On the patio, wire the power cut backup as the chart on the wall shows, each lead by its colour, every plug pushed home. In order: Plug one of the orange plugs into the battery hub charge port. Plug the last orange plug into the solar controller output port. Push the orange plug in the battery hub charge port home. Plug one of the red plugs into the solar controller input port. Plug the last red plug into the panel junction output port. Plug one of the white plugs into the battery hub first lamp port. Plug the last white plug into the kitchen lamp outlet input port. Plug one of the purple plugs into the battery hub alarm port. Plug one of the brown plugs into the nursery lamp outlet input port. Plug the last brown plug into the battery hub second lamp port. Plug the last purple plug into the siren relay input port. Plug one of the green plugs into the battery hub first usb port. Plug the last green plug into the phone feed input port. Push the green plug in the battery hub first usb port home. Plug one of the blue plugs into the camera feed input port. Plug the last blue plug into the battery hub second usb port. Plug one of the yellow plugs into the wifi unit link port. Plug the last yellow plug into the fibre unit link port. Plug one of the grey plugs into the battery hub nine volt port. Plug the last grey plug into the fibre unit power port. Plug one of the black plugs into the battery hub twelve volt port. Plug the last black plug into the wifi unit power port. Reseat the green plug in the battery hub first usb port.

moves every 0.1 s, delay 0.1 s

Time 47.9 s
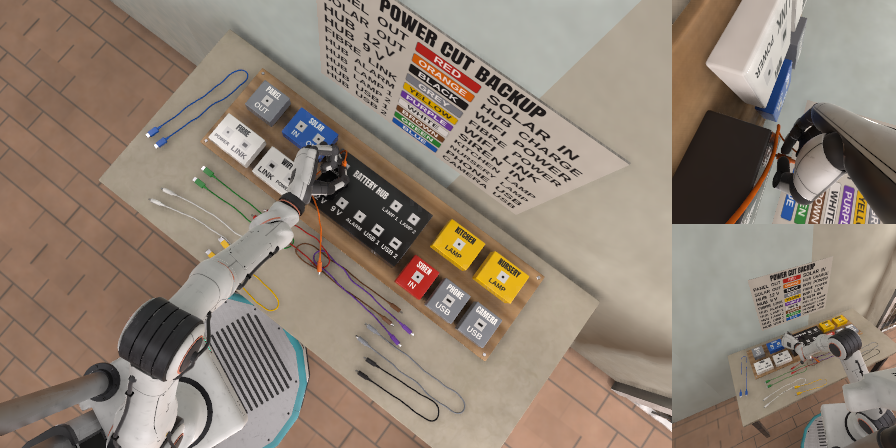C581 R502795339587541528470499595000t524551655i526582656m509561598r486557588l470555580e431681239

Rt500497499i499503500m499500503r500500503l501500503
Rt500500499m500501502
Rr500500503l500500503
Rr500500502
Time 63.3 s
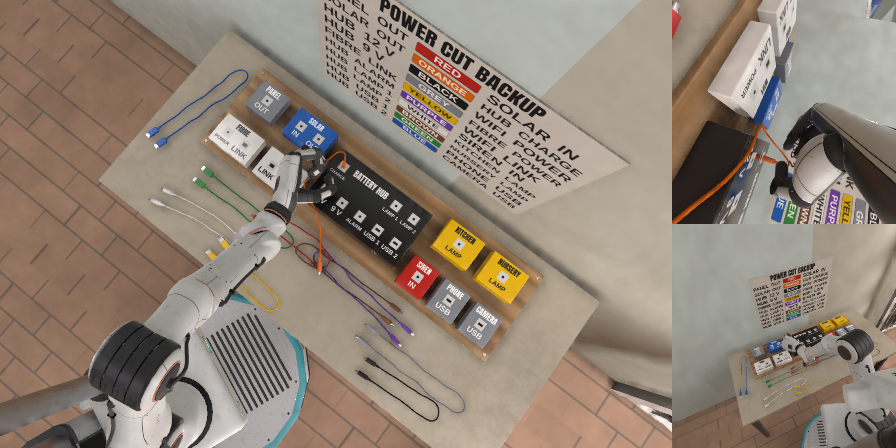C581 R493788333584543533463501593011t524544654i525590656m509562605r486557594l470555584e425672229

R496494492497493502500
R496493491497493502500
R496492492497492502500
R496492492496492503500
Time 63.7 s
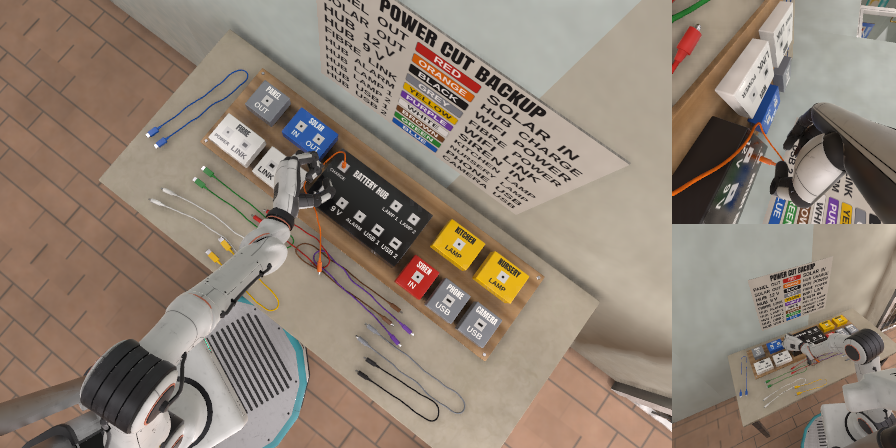C581 R490785330579547540453505588011t524544654i525590656m509562605r486557594l470555584e424668223

R496493491496492503500
R496493491496492502500
R496493492496492502500
R496493492496492503500
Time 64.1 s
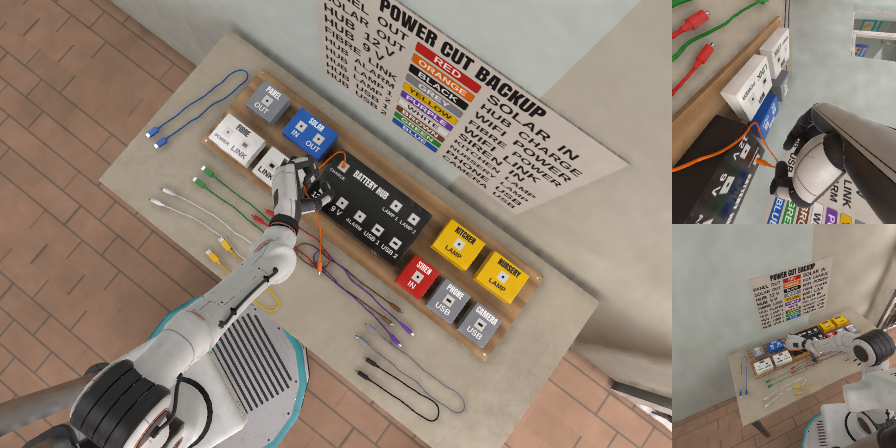C581 R488782327572551546442508581011t524544654i525590656m509562605r486557594l470555584e423665217

R497494492496493503500
R497495492496494503500
R497497492496494503500
R498497492496494503500
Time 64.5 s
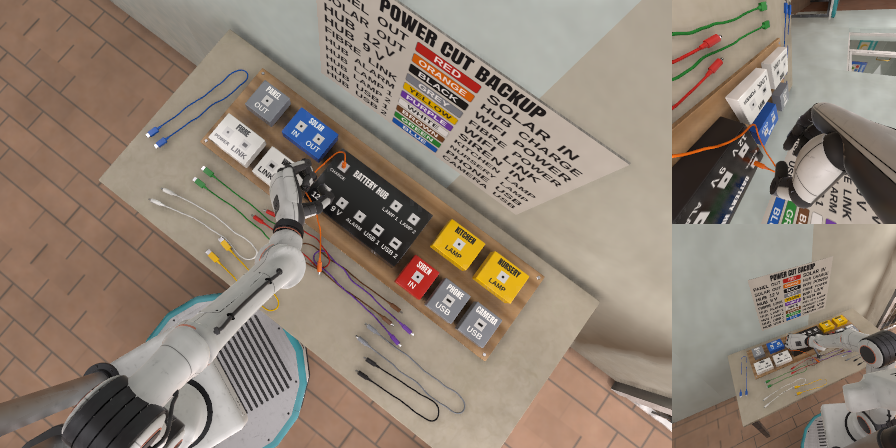C581 R486779324565556551433511574011t524544654i525590656m509562605r486557594l470555584e423663212

R499498492495495503500
R499499491493495503500
R499500490493495503500
R500499489493496503500
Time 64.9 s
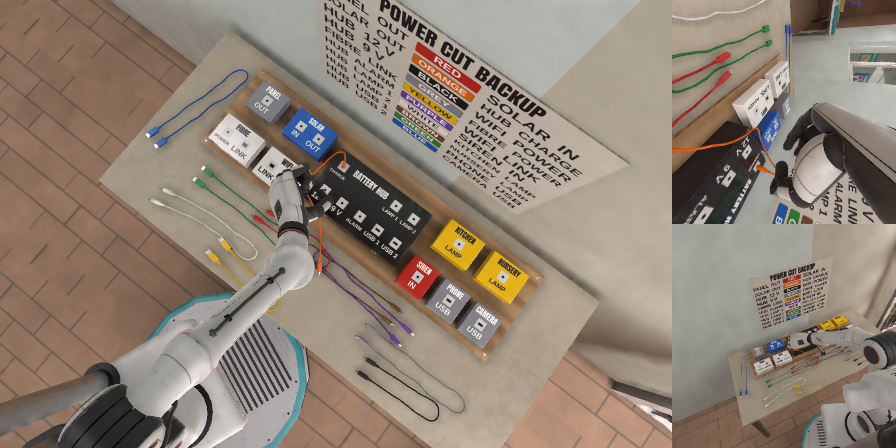C581 R485778320559562552427513567011t524544654i525590656m509562605r486557594l470555584e422663209

R499500488493496504500
R500501488492497504500
R501503489492497503500
R500503489492497503500
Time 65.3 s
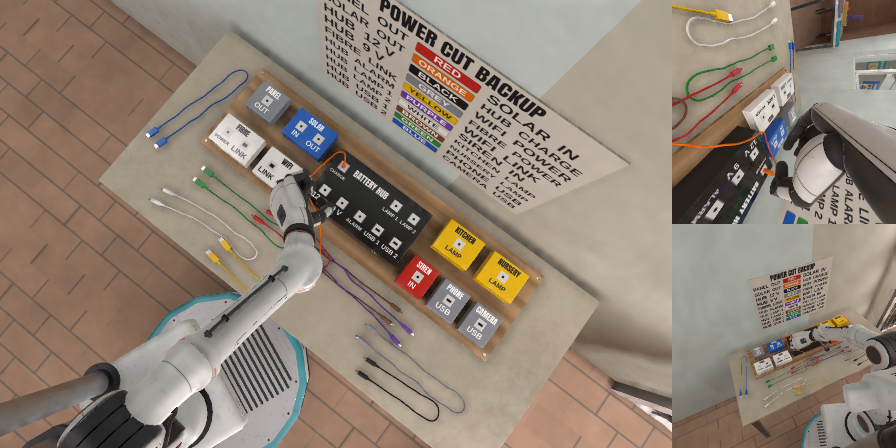C581 R485778315553570548422517561011t524544654i525590656m509562605r486557594l470555584e422662208

R500502489492497503500
R500502489491497503500
R501502490491497504500
R501503489491497504500
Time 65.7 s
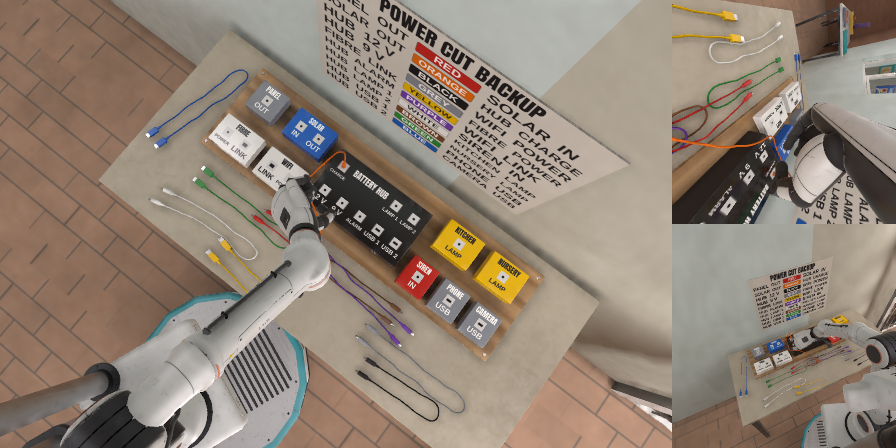C581 R485779310547577542419520554011t524544654i525590656m509562605r486557594l470555584e423662208

R501503486489496505500
R501504482486494506500
R501505480484493506500
R501506480484494506500
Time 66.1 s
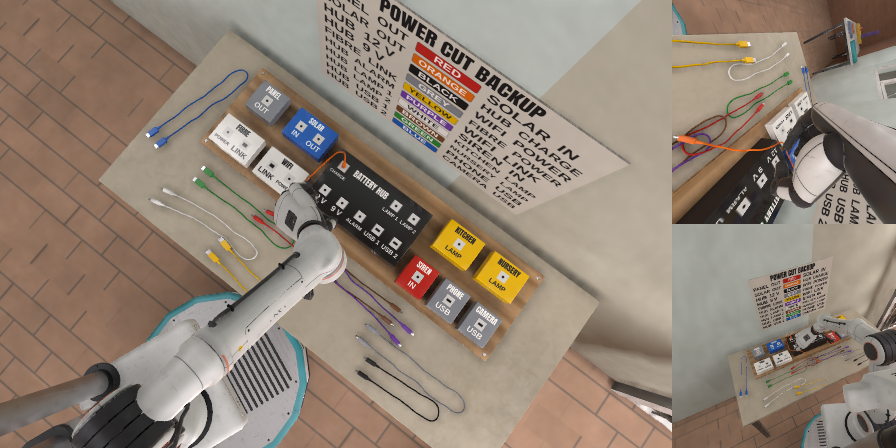C581 R485780303539587531413523545011t524544654i525590656m509562605r486557594l470555584e426664210

R501507480483494507500
R501509481483494507500
R501512483484494508500
R500515485485495508500
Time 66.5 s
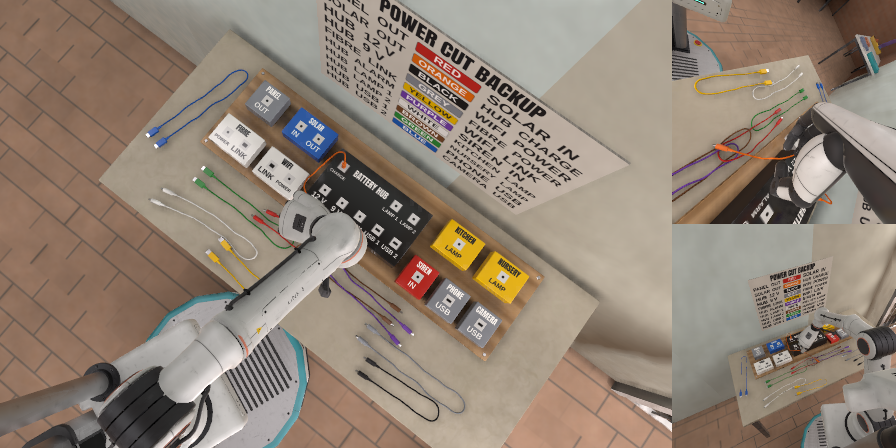C581 R485783294528595513408523530011t524544654i525590656m509562605r486557594l470555584e433668216

R501517486485495508500
R500518488486496508500
R500519487485496509500
R500520486485495509500
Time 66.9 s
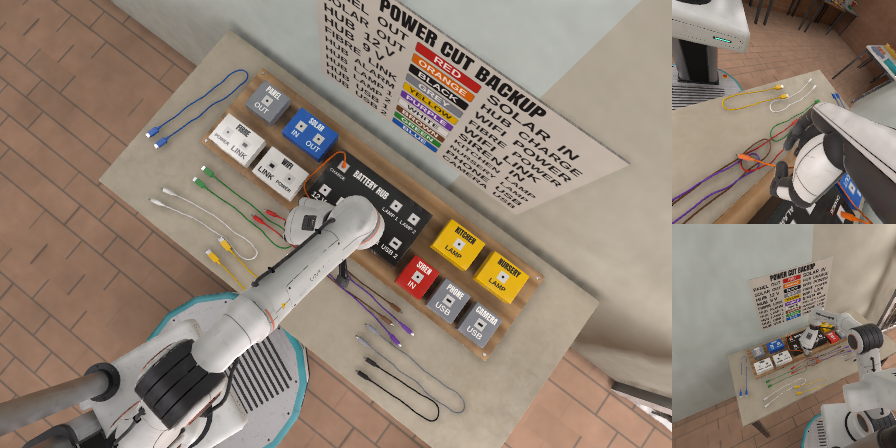C581 R485789286516598493403517519011t524544654i525590656m509562605r486557594l470555584e441676225

R501521486485495509500
R500521487485495509500
R499520488486496508500
R499517489488496507500
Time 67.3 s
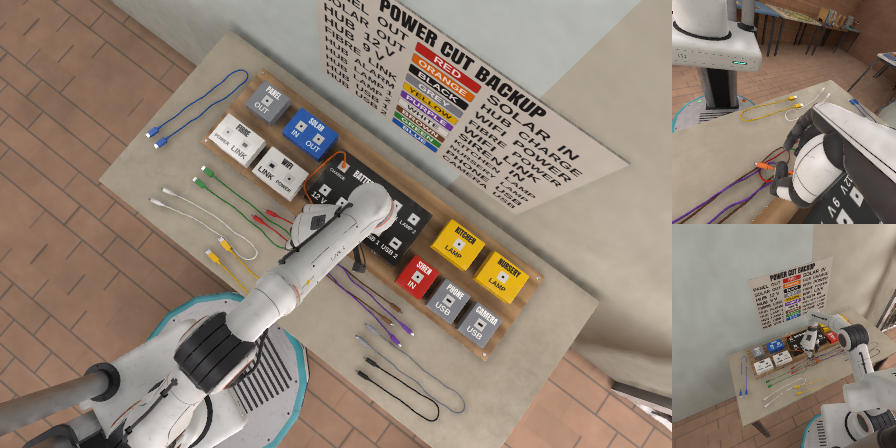C581 R485797280504596472401507509011t524544654i525590656m509562605r486557594l470555584e450689234

R500513492491497505500
R500509495494499503500
hold
R500502498499500501500
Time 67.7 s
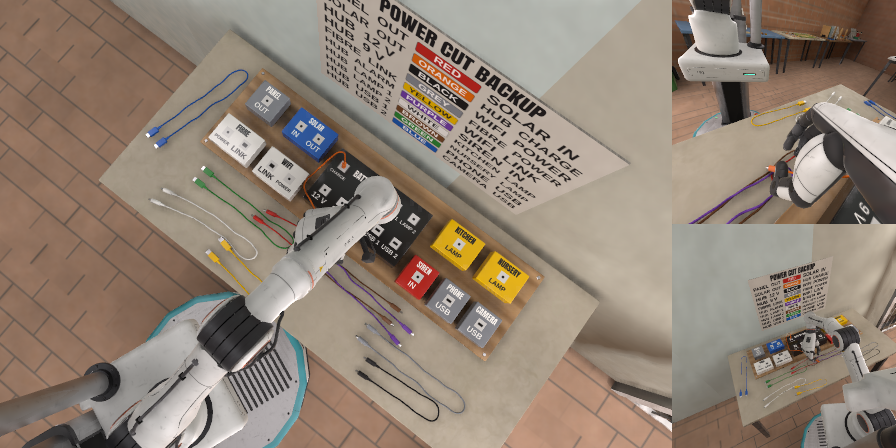C581 R484802276498591459400500504011t524544654i525590656m509562605r486557594l470555584e455699239

hold
hold
R499502499501499500500t500499500i500501500
R499503499503499500500
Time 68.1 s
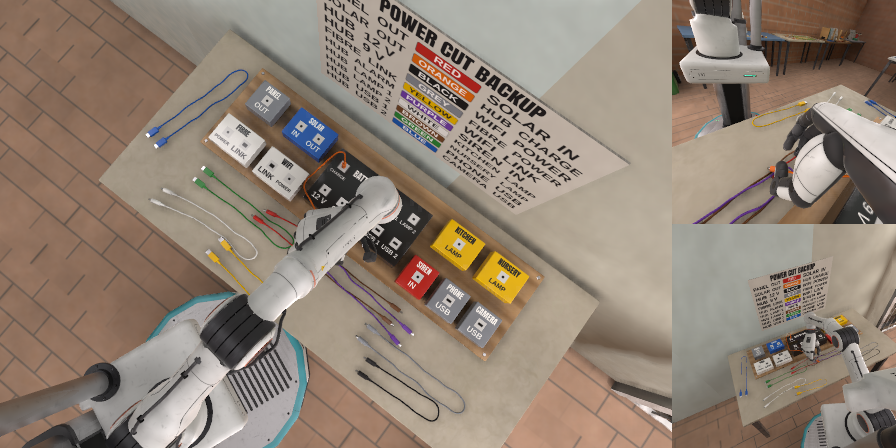C581 R484802275497591458400499504011t524544654i525590656m509562605r486557594l470555584e455700240

R499506498505499499500
R500508497507499499500t500499500
R501509496508498500500
R501509496509498500500
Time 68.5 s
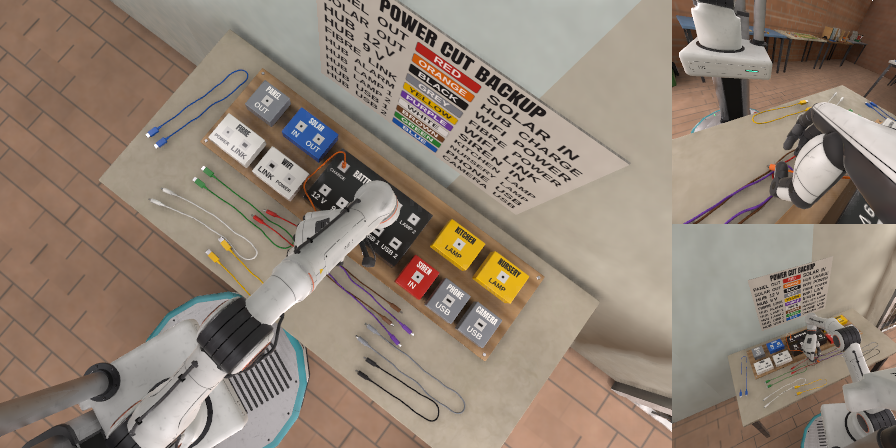C581 R484805275498593464400499503013t524543654i525591656m509562605r486557594l470555584e454697238

R501509496509498499500
R500508496508498499500
R500506497506498500500
R500504498504499500500
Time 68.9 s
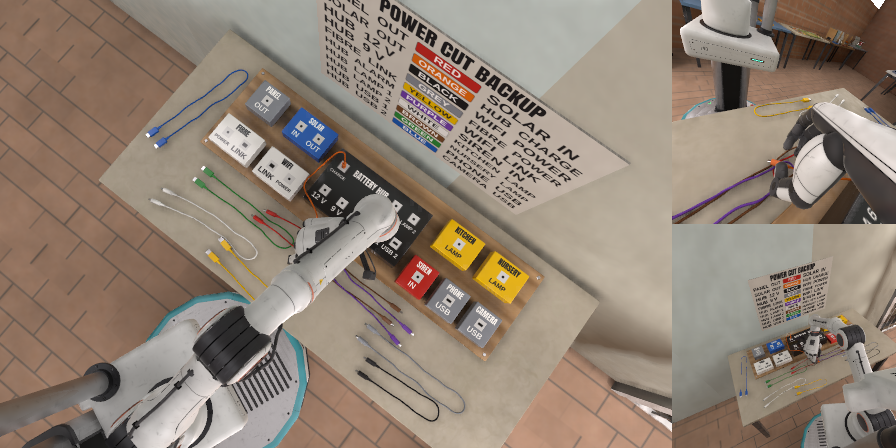C581 R485808274500597476400500499013t524542654i525591656m509562605r486557594l470555584e454694235

hold
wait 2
Rt500501500
R500502500t501505499i501496499m500500499r500500499l500500499
R500504501501500500500t500502500i500498500m500500501r500500501l500500501
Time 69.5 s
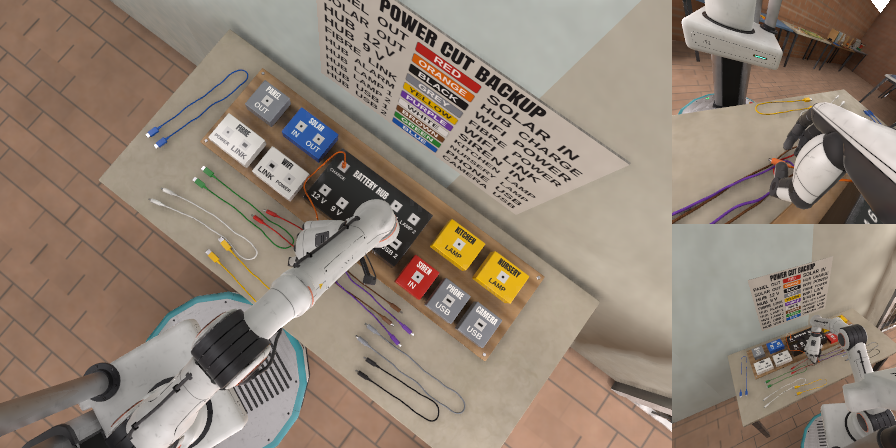C581 R485809274500598479400500498013t524542654i525591656m509562605r486557594l470555584e454693234

R499505501501501500500t500503499i500497499m500499500r500500499l500500499
R499506500501501500500t501507497i501493497m500500496r500500496l500501497
R500507500t500499500i500499500m499500500r499500500l501500500
R500507499501500500500t500502500i500496500m500500499r500500499l501500499
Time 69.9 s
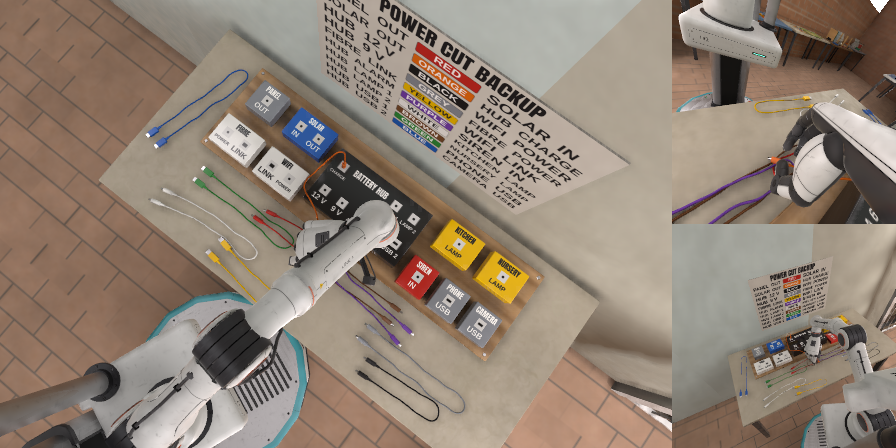C581 R485811274500598480400500499005t525547653i525587655m509562604r486557592l470556583e454693234

R500506499501501500500t499496502i499503502m500500503r500500503l500500502
R500506499502501500500
R501506500l500500502
R501506500
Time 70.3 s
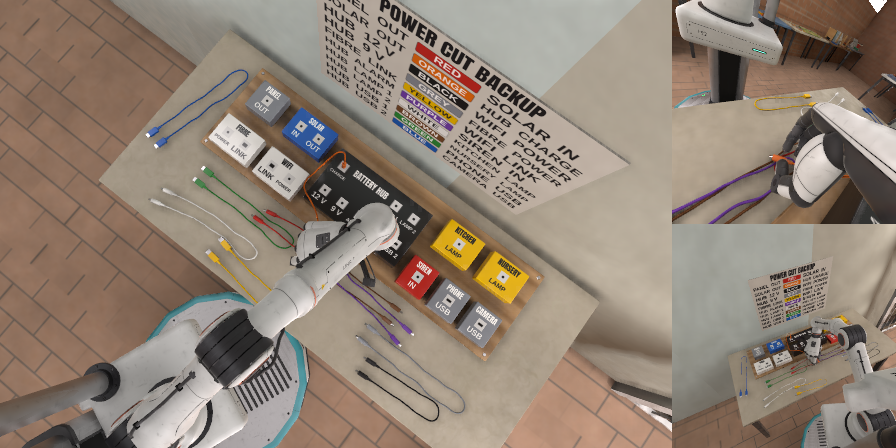C581 R485813274499598482400499500007t524546654i525587656m509562605r486557594l470556584e455694234

R500505500
R500504500501500500500
R500503500
hold
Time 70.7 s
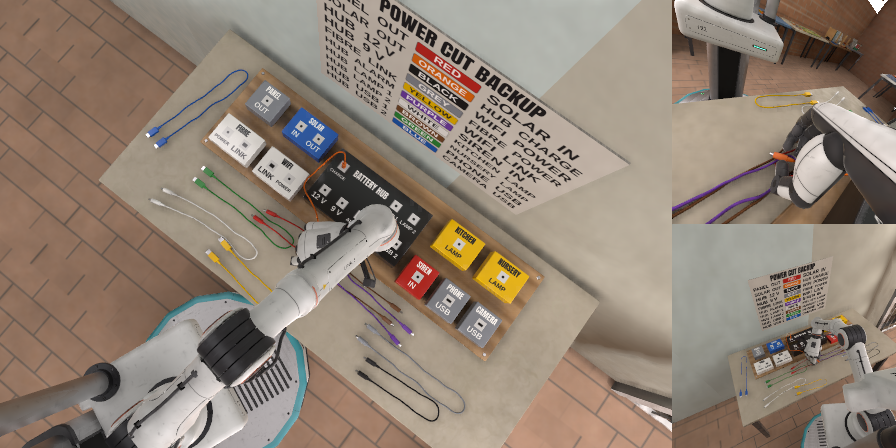C581 R485815275499599483400499500008t524545654i525588656m509562605r486557594l470556585e456695234

hold
Rt500502500i500499500
Rt500506500i500495500
hold
Ri500495500
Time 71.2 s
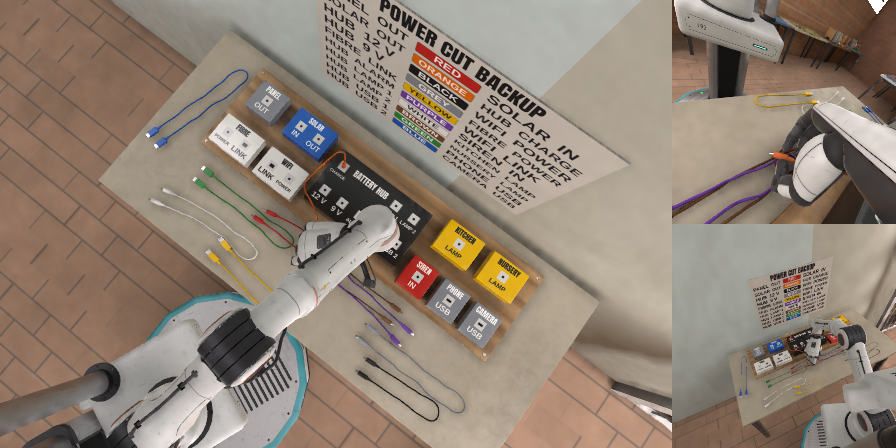C581 R485815275499599483400499500003t524549654i525585657m509562605r486557594l470556585e456695234

Rt500502500i500495500
Rt500502500i501495500
Rt500503500i501495500
Rt500503500i501495500
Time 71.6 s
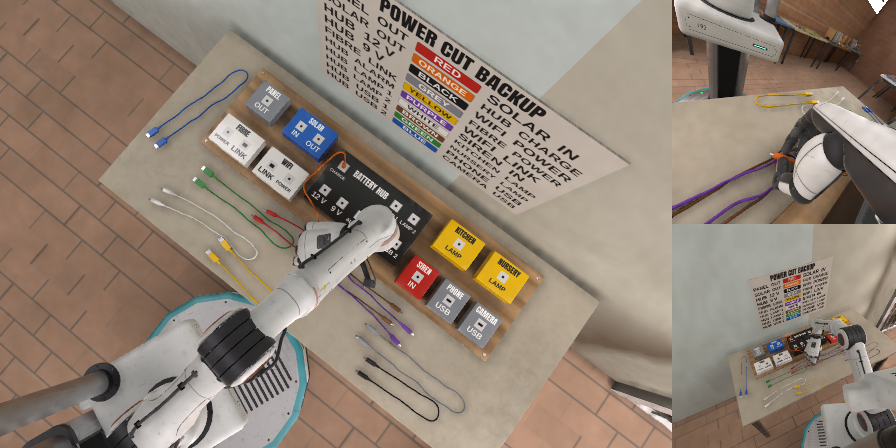C581 R485815275499599483400499500000t524552654i526580657m509562605r486557594l470556585e456695234

Rt500499500i500499500
Rt501502498i500497497m500500499r500500498l500500499
Rt501505497i501494496m500500495r500500496l501500496
Rt501508496i501493496r500500496
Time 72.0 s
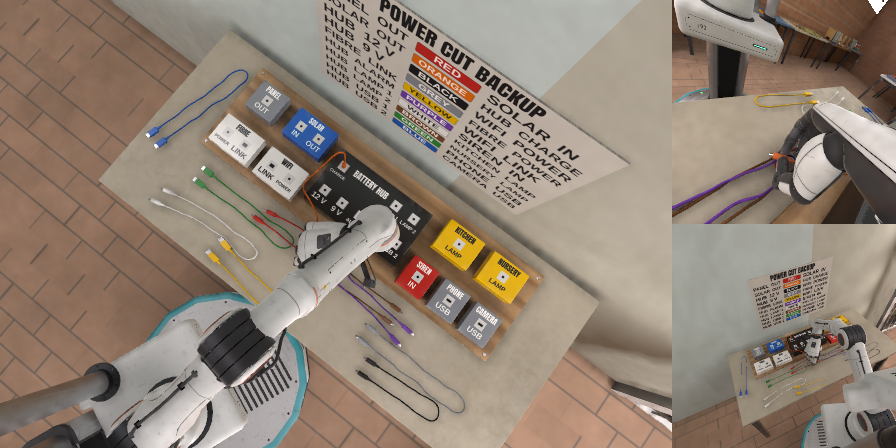C581 R485815275499599483400499500000t524552655i526578657m509562604r486557593l470556584e456695234

Rm500500495r500500496l501501496
Rm500500496r500500496l501501496
Rm500500496r500500496
Rm500500496r500501496l500501497
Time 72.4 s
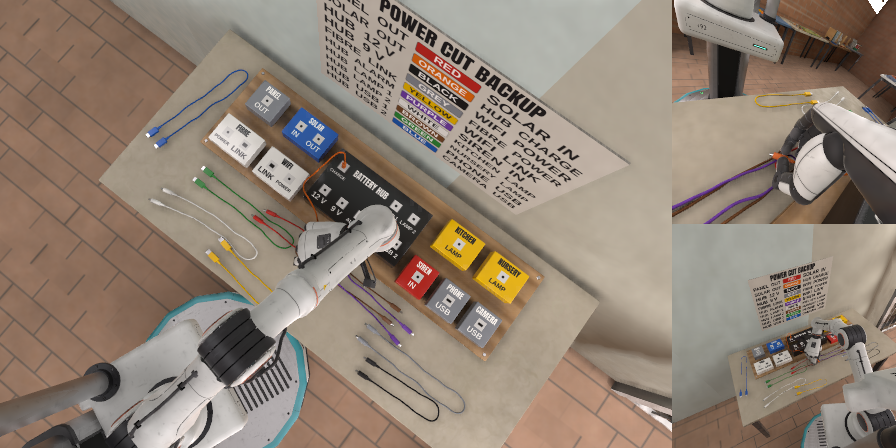C581 R485815275499599483400499500000t524552655i526578657m509562598r486557587l470557579e456695234

Rm500500496r500501496l500501497
Rm500500496r500501496l500501497
Rm500500496r500501496l500501497
hold
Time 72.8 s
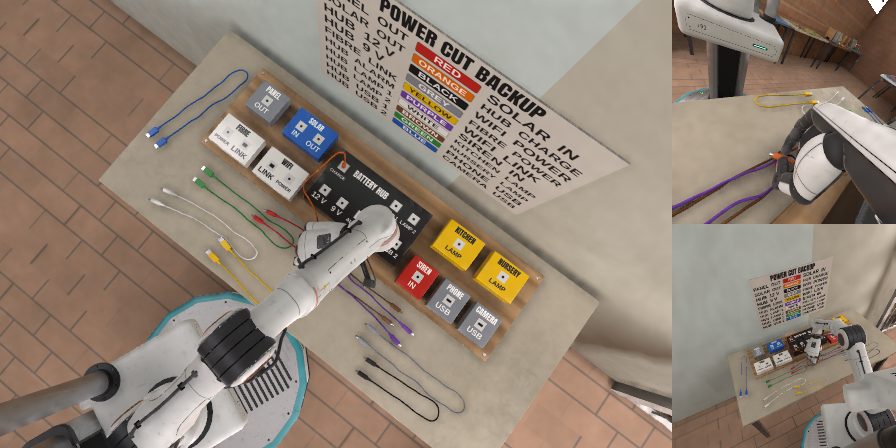C581 R485815275499599483400499500000t524552655i526578657m509562592r486558583l470558575e456695234

Rm500502498r499502498l500501498
hold
R500500499
R500498499m500500499r500502499
R499495499
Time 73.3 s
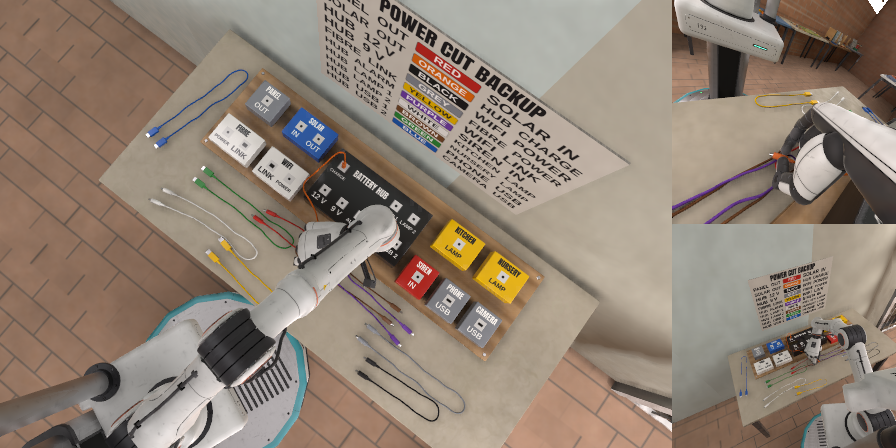C581 R485815275499599483400499500000t524552655i526578657m509564590r486560580l469559572e456695234

R499492499
R499491500
R500491500
R500490500
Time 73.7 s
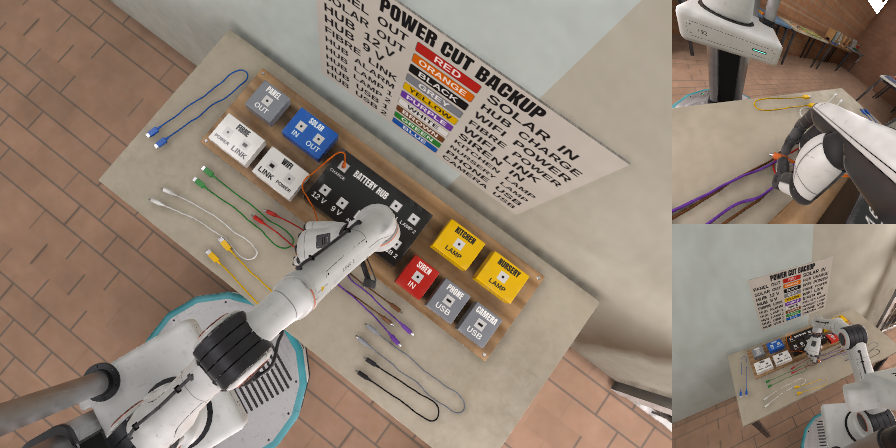C581 R485811275499599483400499500000t524552655i526578657m509564589r486561579l469559572e455693233

R500488500
R499487500
R499487499
R500489499
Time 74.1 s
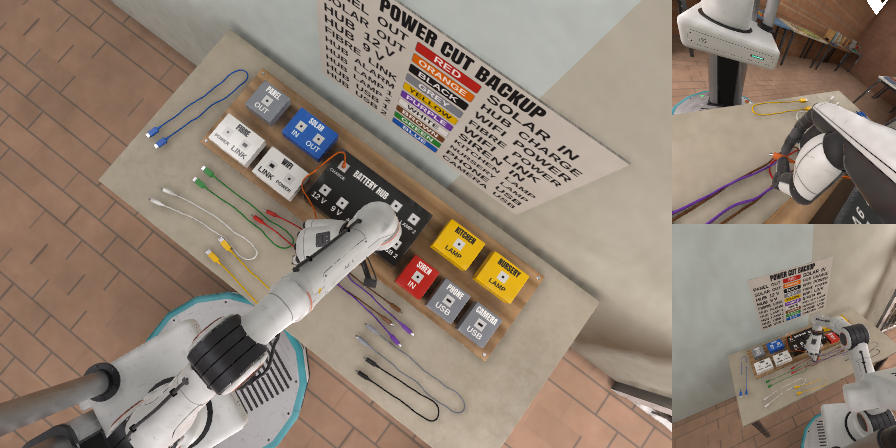C581 R485806275499599483400499500000t524552655i526578657m509564589r486561579l469559572e453690232

R500491499
R500495500
hold
hold
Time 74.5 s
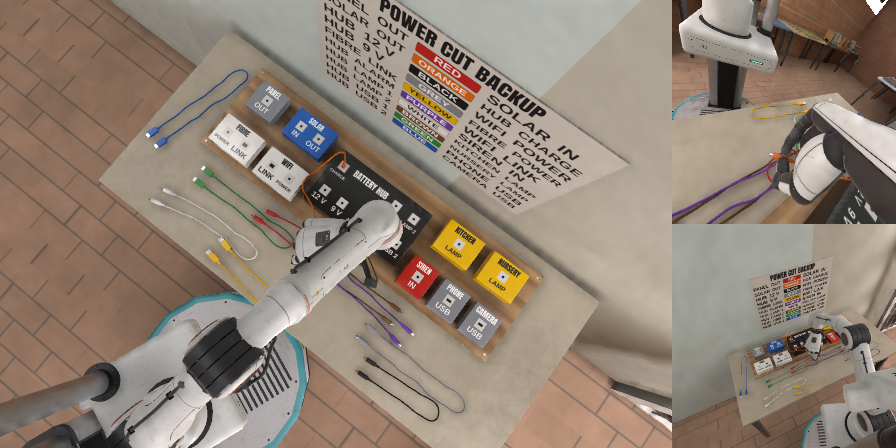C581 R485802275499599483400499500000t524552654i526578657m509564589r486561579l469559572e452689231

R499498501501501499500
R499493503502501498500
R500485507504500498500
R501480511506501497500
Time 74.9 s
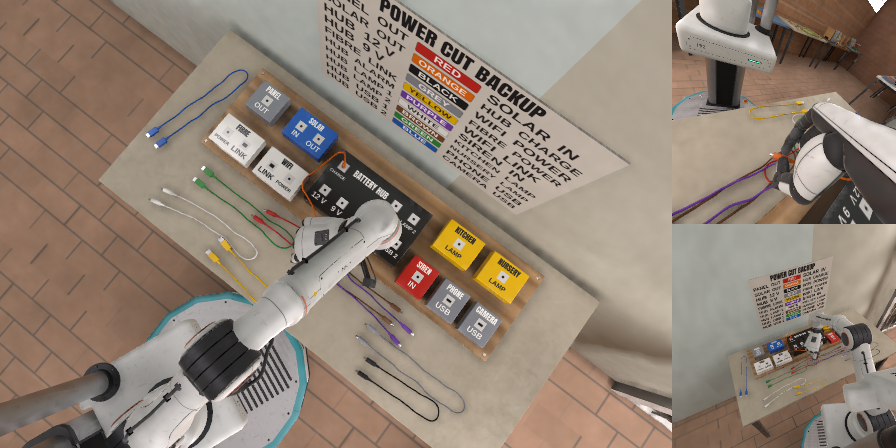C581 R485799276501599485400501501000t524552654i526578657m509564589r486561579l469559572e451687230

R502478513507501496500
R502478514508501496500
R501477515508501496500
R500474516508502495500
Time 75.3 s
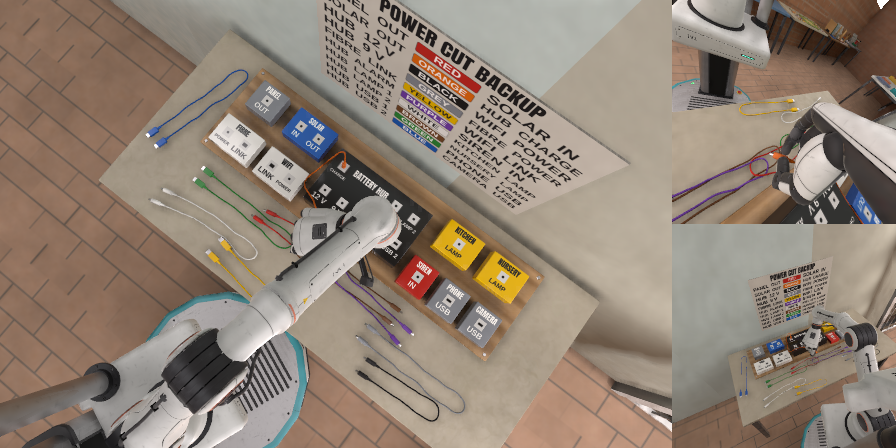C581 R486790283506600496400507503000t524552654i526578657m509564589r486561579l469559572e447682227

R500474516508502495500
R500474517509501496500
R500476515509501496500
R501477514508502496500
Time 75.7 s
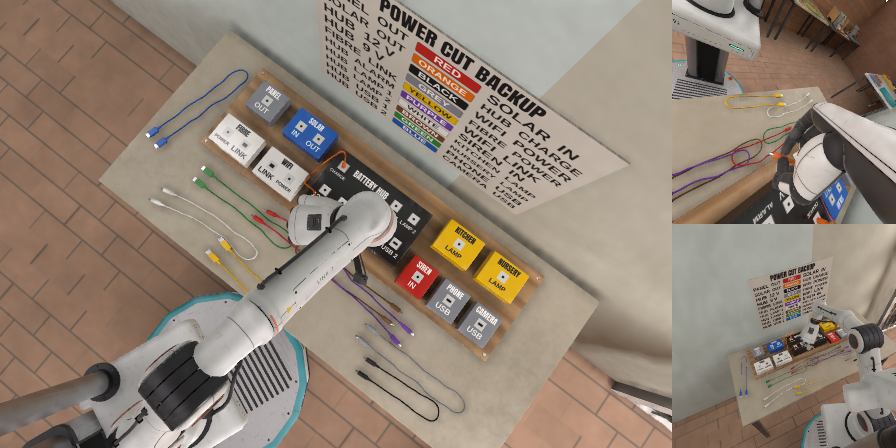C581 R487778291513599508401513506000t524552654i526578657m509564589r486561579l469559572e441676223

R502477515508503496500
R502477517509504495500
R502478519510506495500
R502481521511508495500
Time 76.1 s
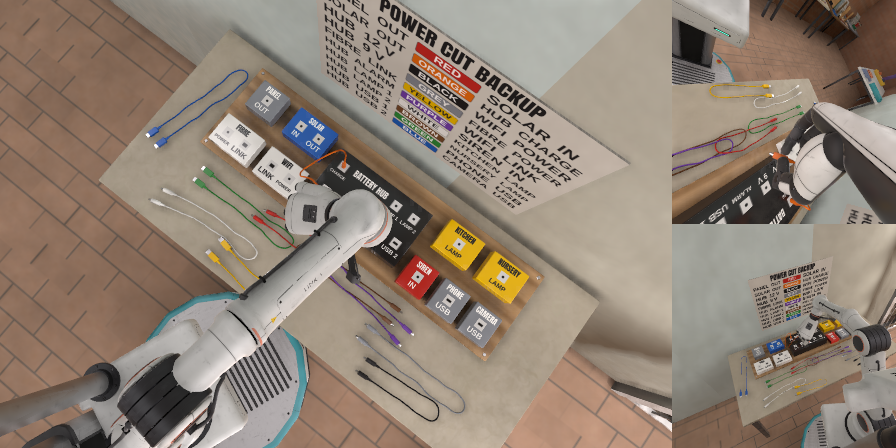C581 R488767299521596519403519514000t524552654i526578657m509564589r486561579l469559572e436671219

R503483522511510495500
R503483523511511495500
R503483523512511495500
R503484522512510495500
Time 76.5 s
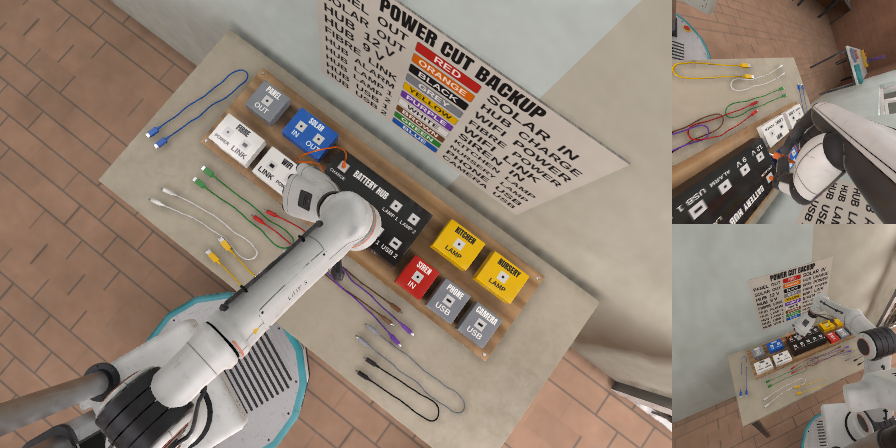C581 R490759310532590530408522532000t524552654i526578657m509564589r486561579l469559572e431667215

R503484520511509495500
R503485521511510495500
R502485522511510495500
R502484523511510495500
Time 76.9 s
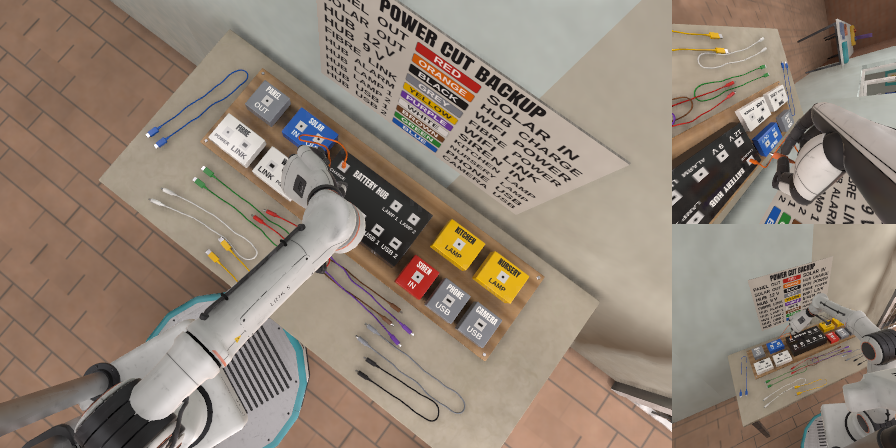C581 R492751320543582537415522549000t524552654i526578657m509564589r486561579l469559572e426664211

R502484524511510495500
R502484524512511495500
R501486523512510495500
R502487522511510494500
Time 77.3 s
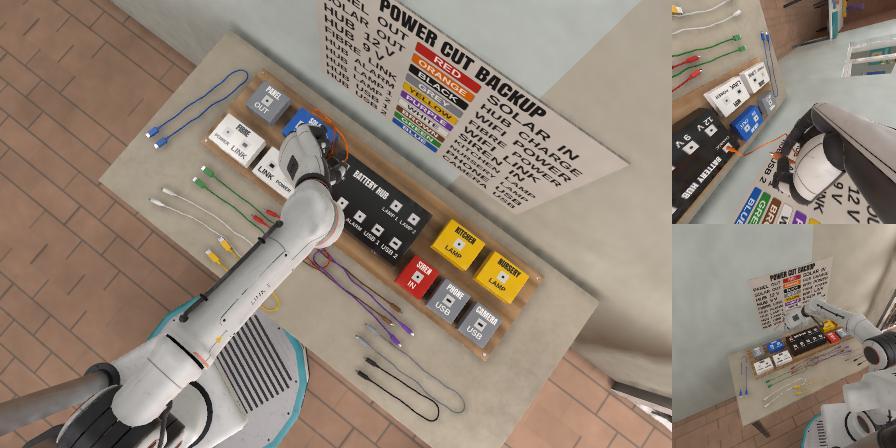C581 R494744330554573542426518565000t524552654i526578657m509564589r486561579l469559572e422662209

R502489523510510494500
R502491526510511495500
R502497529510512495500
R501502530509512494500
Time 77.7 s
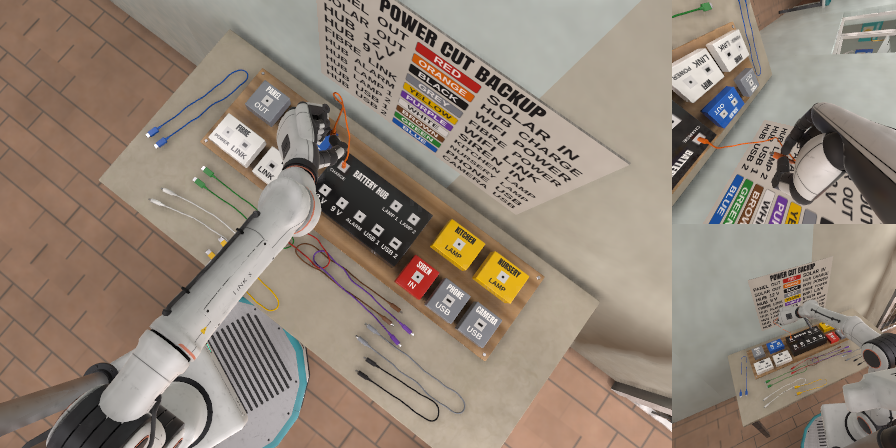C581 R496738342566563541439513578000t524552654i526578657m509564589r486561579l469559572e419662210

R500506531508512494500
R499507531508512494500
R499507525506510495500
R499504518504508496500
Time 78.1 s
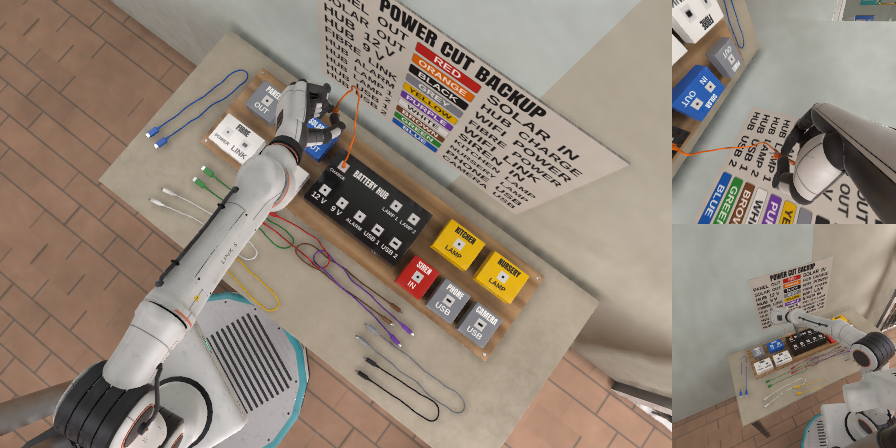C581 R497741354577553534455508589000t524552654i526578657m509564589r486561579l469559572e419665217

R500500517504506497500
R500500517504505497500
R500503519505507497500
R500507522506508497500
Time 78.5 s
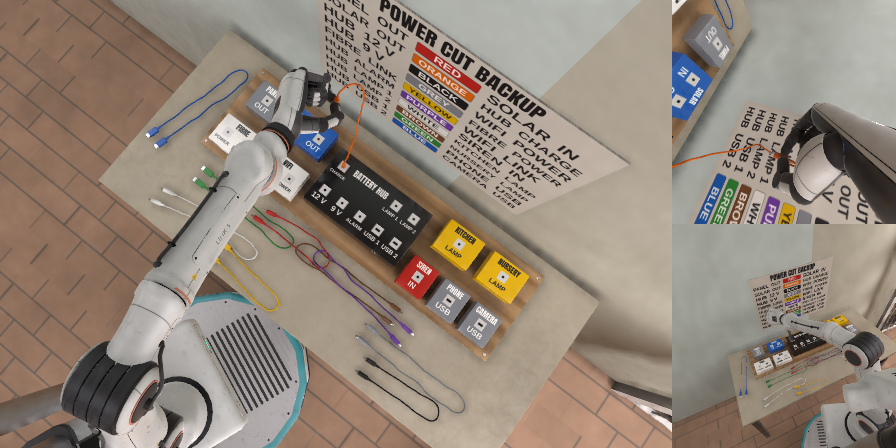C581 R497742360583548529465504594000t524552654i526578657m509564589r486561579l469559572e419667224

R499514521505507497500
R498520517504505497500
R496526512502503498500
R496532507
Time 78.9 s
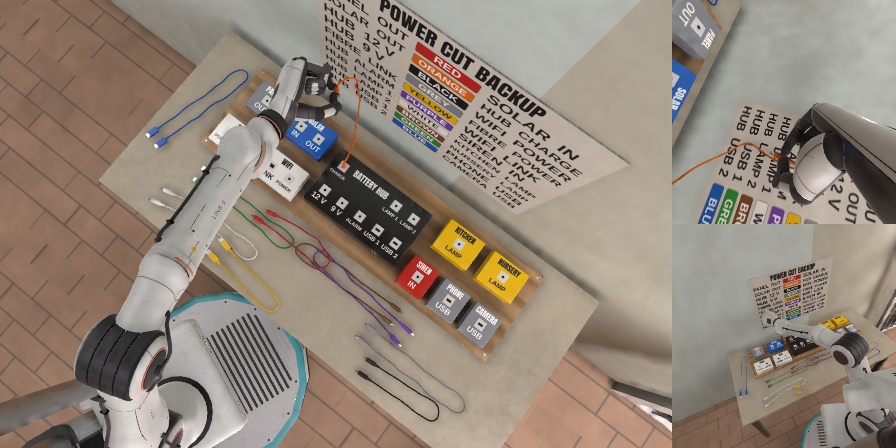C581 R497748368587544523475499597000t524552654i526578657m509564589r486561579l469559572e420673233

R496534505
R495532504
R495532503
R496533502
